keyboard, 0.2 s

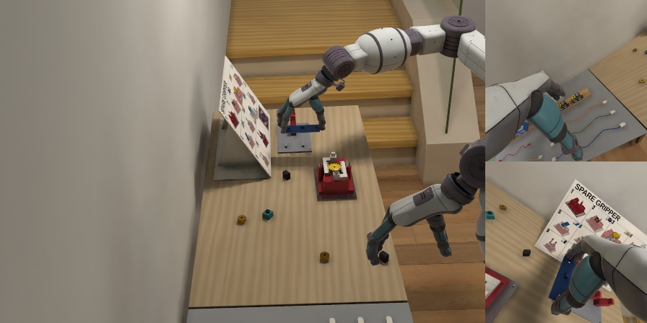R 128 1137 1949, -1 100 0, -100 -1 3, 109, tips 21 -4 153, 34 125 155, 9 125 155. L 278 907 1030, 0 100 0, 100 0 -2, 119, tips 21 14 152, 30 -130 154, 6 -130 154. Base. Camera 1257, -4 54 84, 100 7 0

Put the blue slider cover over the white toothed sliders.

R> d19 r12 s39 x15
